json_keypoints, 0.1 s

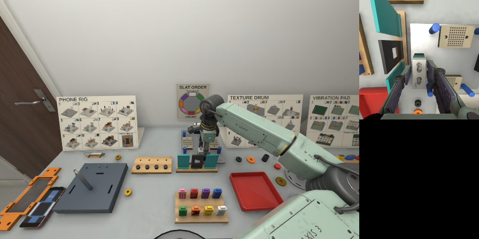R 647 -119 84, 0 0 -100, 100 0 0, 36. Base. Head 0 36. Camera 244 0 557, 81 0 -59, 0 -100 0
{"arm": {"points": [646.5, -119.0, 204.1, 618.8, -119.1, 84.0, 675.2, -119.0, 84.2]}, "base": [0.0, 0.0, 0.000], "head": [0.001, 0.628]}

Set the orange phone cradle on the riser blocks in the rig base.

{"arm": {"points": [646.5, -119.0, 209.2, 618.8, -119.1, 89.1, 675.2, -118.9, 89.3]}, "base": [-0.1, 0.0, 0.000], "head": [0.002, 0.629]}
